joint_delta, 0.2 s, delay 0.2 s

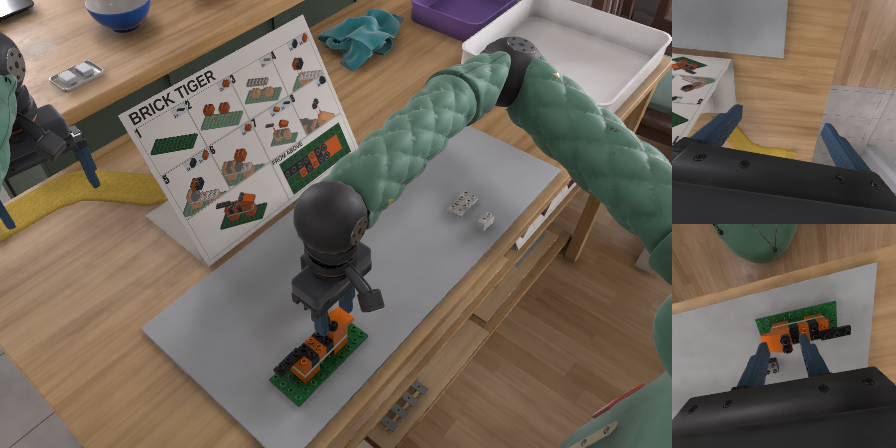R joints 96 16 -81 122 -80 96 -81, 500 132 110, 0 0 -100, -14 99 0, 42. L joints 97 49 -70 88 94 -115 41, 821 367 265, 0 0 -100, 0 100 0, 110. Torso joints 454. Camera 126 427 829, 52 -42 -74, -64 -76 -2

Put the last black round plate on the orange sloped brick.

R520533531471533530448546
